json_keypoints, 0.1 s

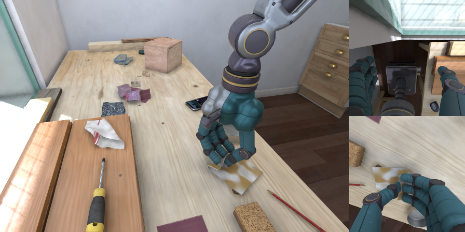R 54 -711 37, 0 -1 -100, 47 -88 1, 0, tips 0 -28 235, 37 -6 220, 0 -2 220, -37 -6 220. L 646 -91 237, 0 0 -100, 0 -100 0, 202, tips 0 120 232, 37 -117 234, 0 -117 234, -37 -117 234. Camera 317 -334 480, -22 -79 -58, -97 26 2
{"right": {"points": [53.5, -709.6, 157.5, 49.1, -702.4, 37.4, 58.6, -720.1, 37.6], "thumb": [0.0, -27.7, 235.1], "index": [36.8, -6.4, 220.5], "middle": [0.0, -2.4, 220.4], "ring": [-36.8, -6.0, 220.5]}, "left": {"points": [646.7, -91.6, 357.2, 646.4, -202.2, 237.0, 646.4, 19.4, 237.3], "thumb": [0.0, 119.6, 231.8], "index": [36.8, -116.9, 234.5], "middle": [0.0, -116.9, 234.5], "ring": [-36.8, -116.9, 234.5]}}

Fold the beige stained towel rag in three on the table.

{"right": {"points": [47.8, -699.8, 157.9, 43.4, -692.2, 37.8, 52.8, -709.8, 38.0], "thumb": [0.0, -18.5, 232.3], "index": [36.9, -6.0, 220.8], "middle": [0.0, -9.2, 217.1], "ring": [-36.9, -6.4, 220.2]}, "left": {"points": [646.5, -91.4, 357.1, 646.4, -202.2, 237.0, 646.4, 19.5, 237.2]}}
